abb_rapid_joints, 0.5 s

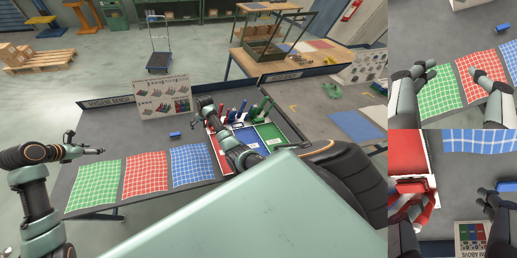R joints 21 10 81 7 -94 -78, 565 -312 109, 14 -4 -99, 25 97 0, 94, tips 0 -56 145, 12 55 147, -12 55 147. L joints 17 19 105 37 -93 65, 575 254 249, 43 -30 -85, -58 -82 0, 61, tips 0 40 145, 12 -38 146, -12 -39 146. Torso joints 879. Base. Head -27 54. Camera 120 -33 791, 52 -27 -81, -45 -89 0
T_ROB_R: MoveAbsJ [21.4,9.5,80.6,7.2,-93.7,-77.5], vmax, fine, tool0;
T_ROB_R: g_MoveTo 93.6;
T_ROB_R: Set_thumb [0.0,-55.9,145.3];
T_ROB_R: Set_index [11.5,55.0,146.6];
T_ROB_R: Set_middle [-11.5,54.6,146.8];
T_ROB_L: MoveAbsJ [17.1,19.3,105.5,36.7,-92.8,65.2], vmax, fine, tool0;
T_ROB_L: g_MoveTo 61.5;
T_ROB_L: Set_thumb [0.0,39.9,145.0];
T_ROB_L: Set_index [11.5,-38.5,146.3];
T_ROB_L: Set_middle [-11.5,-38.8,146.2];
Set_torso [878.7];
Set_base [0.0,0.0,0.0];
Set_head [-27.0,54.0];

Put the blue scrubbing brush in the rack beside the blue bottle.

T_ROB_R: MoveAbsJ [29.1,-4.2,69.1,-5.9,-90.3,-74.3], vmax, fine, tool0;
T_ROB_R: g_MoveTo 93.9;
T_ROB_R: Set_thumb [0.0,-56.6,145.2];
T_ROB_R: Set_middle [-11.5,54.9,146.7];
T_ROB_L: g_MoveTo 61.7;
T_ROB_L: Set_thumb [0.0,40.1,145.0];
T_ROB_L: Set_index [11.5,-38.7,146.3];
T_ROB_L: Set_middle [-11.5,-39.1,146.3];
Set_base [0.0,-0.2,0.0];
